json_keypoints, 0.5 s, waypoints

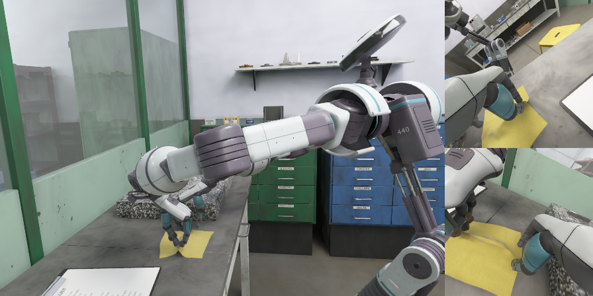R 497 552 880, -12 14 -98, 73 69 1, 20, tips 21 30 153, 22 86 155, 9 54 93. L 379 660 886, 2 -2 -100, 73 68 0, 0, tips 22 -49 151, 25 -69 153, 9 -56 79. Camera -533 1104 1401, 80 -56 -19, -58 -81 -4
{"right": {"points": [511.6, 535.5, 997.5, 482.1, 538.6, 879.5, 511.2, 566.2, 879.7], "thumb": [20.8, 29.7, 152.9], "index": [22.4, 86.2, 155.4], "middle": [8.6, 54.1, 92.6]}, "left": {"points": [376.5, 663.1, 1005.6, 386.0, 667.2, 885.6, 371.3, 653.6, 885.7], "thumb": [22.2, -49.2, 151.4], "index": [25.0, -69.2, 153.0], "middle": [9.1, -55.5, 78.8]}}

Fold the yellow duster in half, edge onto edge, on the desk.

{"right": {"points": [510.9, 537.2, 986.1, 482.4, 540.4, 867.9, 510.9, 567.3, 868.3], "thumb": [20.9, 30.2, 153.1], "index": [22.1, 86.4, 155.3], "middle": [8.6, 54.1, 91.8]}, "left": {"points": [376.5, 663.0, 1005.4, 385.9, 667.2, 885.4, 371.3, 653.5, 885.4], "thumb": [22.2, -54.3, 149.8], "index": [25.4, -63.2, 151.0], "middle": [9.0, -54.9, 79.3]}}
